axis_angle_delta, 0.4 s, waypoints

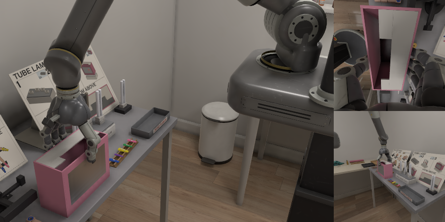R 560 245 147, 0 0 -100, 100 -1 0, 90, tips 0 -59 176, 30 54 178, 0 54 178, -30 55 178. Camera -40 930 765, 36 -80 -48, -90 -43 4

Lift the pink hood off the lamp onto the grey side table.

position: 0.0 0.0 0.0; gripper: 9.6; thumb: 0.0 -0.3 0.0; index: 0.0 0.3 0.0; middle: 0.0 0.3 0.0; ring: 0.0 0.3 0.0
